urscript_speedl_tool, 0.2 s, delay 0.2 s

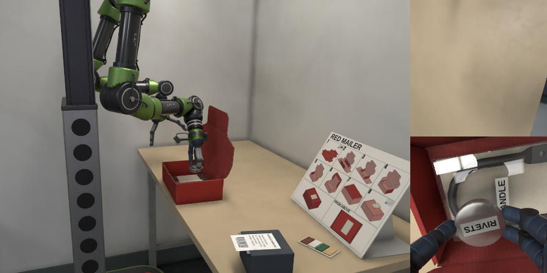R -25 438 1297, 4 100 0, -25 1 97, 47, tips 0 -32 145, 12 33 146, -12 32 147. L -166 404 1631, 37 93 4, -87 36 -34, 126, tips 0 90 136, 12 -89 137, -12 -89 137. Base. Camera 553, 0 24 97, 100 -2 0

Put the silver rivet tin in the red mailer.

speedl(in_tool([0.018, 0.119, 0.106, 0.00, 0.03, 0.00]), a=5) # right
rq_move(189) # right
set_thumb([0.000, 0.000, 0.000]) # right
set_index([0.000, 0.000, 0.000]) # right
set_middle([0.000, 0.000, 0.000]) # right
speedl(in_tool([0.000, 0.000, 0.000, 0.00, 0.00, 0.00]), a=5) # left
rq_move(0) # left
set_thumb([0.000, 0.000, 0.000]) # left
set_index([0.000, 0.000, 0.000]) # left
set_middle([0.000, 0.000, 0.000]) # left
set_base([0.000, 0.000, 0.00])
